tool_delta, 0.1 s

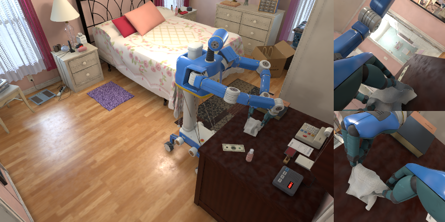R 707 1205 1213, -46 85 -27, 55 51 66, 1, tips 16 40 123, 21 56 125, 5 55 124. L 631 1202 1296, -36 75 -56, 59 65 48, 0, tips 13 -39 125, 17 -52 126, 6 -45 62. Base. Camera 2121, -1 66 76, 100 2 0

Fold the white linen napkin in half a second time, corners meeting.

R497526497490500499499t500511496i499491496m499498499 L500526493499502499500t503481493i503518492m500501501
